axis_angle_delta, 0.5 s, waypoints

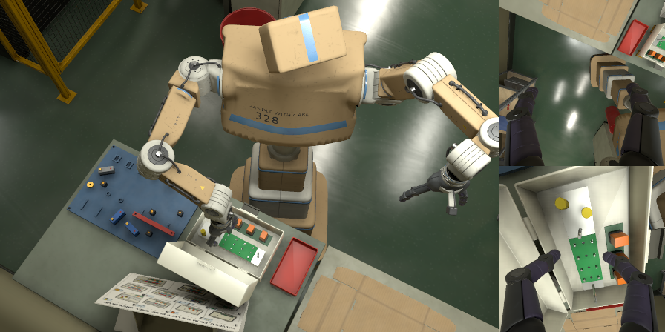R 384 -183 121, -1 0 -100, -78 63 1, 62, tips 0 -40 146, 0 39 147. L 378 375 517, 0 0 -100, 0 -100 0, 126, tips 0 75 146, 0 -74 147. Base. Camera 882 -37 1718, -43 -5 -90, -8 100 -1

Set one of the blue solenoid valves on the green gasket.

right position: -5.0 -13.4 0.0; rotation: 0.00 0.01 -1.00 39.0; gripper: 6.5; thumb: 0.0 -0.2 0.0; index: 0.0 0.3 0.0
left position: 0.0 0.0 0.0; rotation: 0.84 -0.53 -0.08 0.1
base: 0.0 0.0 0.0
